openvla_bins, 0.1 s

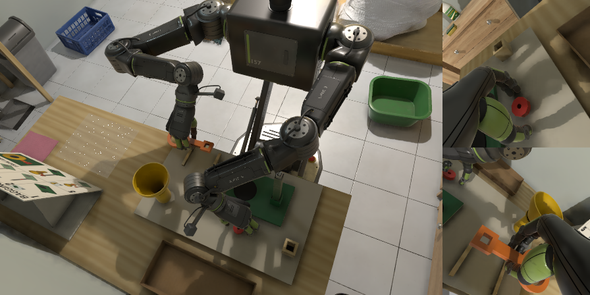R -97 -17 966, 13 51 85, -42 81 -42, 15, tips 15 29 124, 24 58 125, 6 59 125, -10 42 56, -22 41 51. L 52 242 924, 13 50 85, -93 -24 28, 58, tips 15 -10 124, 23 -83 125, 6 -84 125, -10 -40 66, -21 -39 59. Base. Camera 947, -12 -51 -85

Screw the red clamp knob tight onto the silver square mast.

128 128 128 128 128 128 0 128 128 128 128 128 128 128 128 128 128 128 128 128 128 128 128 128 128 128 128 128 140 128 130 128 128 128 128 128 128 128 128 128 128 128 128 128 128 128 128
